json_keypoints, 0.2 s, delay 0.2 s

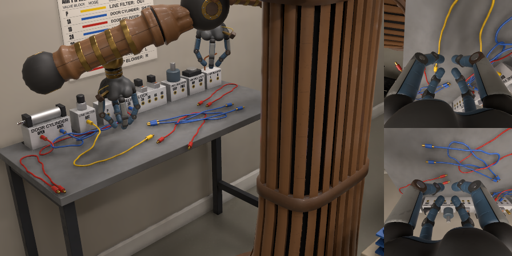R 573 -243 215, 11 1 -99, 70 71 8, 33, tips 0 -26 179, 26 0 179, 0 26 179, -26 0 179. L 550 237 103, 4 -7 -100, 33 94 -6, 32, tips 0 26 179, 26 0 179, 0 -26 179, -26 0 179. Base. Camera -836 1109 766, 69 -60 -40, -67 -74 -4
{"right": {"points": [559.6, -243.8, 334.6, 554.1, -261.8, 213.2, 591.0, -224.3, 217.4], "thumb": [0.0, -26.1, 178.6], "index": [26.4, -0.4, 179.1], "middle": [0.0, 26.3, 179.0], "ring": [-26.4, -0.4, 179.1]}, "left": {"points": [545.5, 246.2, 222.5, 558.6, 262.1, 101.4, 541.1, 212.8, 104.4], "thumb": [0.0, 26.1, 178.9], "index": [25.9, 0.1, 179.0], "middle": [-0.1, -26.0, 178.8], "ring": [-26.2, 0.4, 178.6]}, "base": [0.0, 0.0, 0.000]}

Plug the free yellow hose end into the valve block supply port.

{"right": {"points": [559.6, -244.5, 334.4, 554.2, -262.4, 213.0, 591.1, -224.8, 217.3], "thumb": [0.0, -25.7, 178.9], "index": [26.5, -0.5, 179.0], "middle": [0.0, 26.7, 179.2], "ring": [-26.5, -0.5, 179.0]}, "left": {"points": [559.2, 161.6, 226.0, 575.2, 170.3, 104.6, 552.6, 123.3, 109.5], "thumb": [0.0, 25.9, 179.1], "index": [26.1, 0.1, 179.1], "middle": [-0.2, -26.1, 178.8], "ring": [-26.3, 0.4, 178.6]}}
